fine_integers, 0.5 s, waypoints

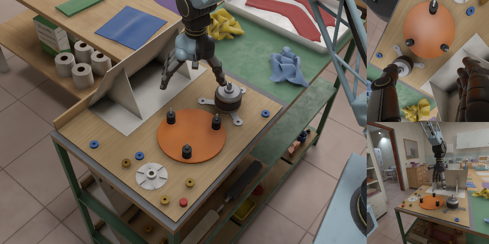R 666 -249 185, 0 0 -100, 89 45 0, 152, tips 0 -88 178, 30 92 178, 0 87 179, -30 92 178. Camera 212 578 1102, 33 -55 -77, -86 -51 0
66609,-24852,18510,16431,26743,14,15152,0,-8813,17797,3034,9187,17774,0,8669,17935,-3034,9177,17775

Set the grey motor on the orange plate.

64467,-27743,17407,18677,25225,-3,14206,0,-8218,17621,3034,8000,17845,0,7962,17818,-3034,8030,17830
